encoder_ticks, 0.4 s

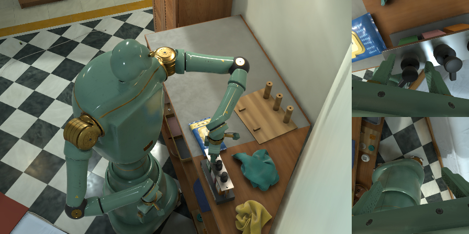R joints 19 36 -53 117 70 -115 96, 301 -170 763, 0 0 -100, 0 -100 0, 110. L joints 96 39 -104 117 111 -93 135, 404 148 949, 0 0 -100, 48 -88 0, 55. Torso joints 353. Base. Camera 873 -654 2423, -39 46 -79, 77 63 -2
2261,2458,1444,3383,2841,735,3142,110,3139,2492,864,3374,3313,994,3582,55,353,0,0,2048

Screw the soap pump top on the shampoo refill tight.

2261,2458,1444,3383,2841,735,3142,110,3136,2495,862,3375,3303,1003,3611,55,353,0,0,2048
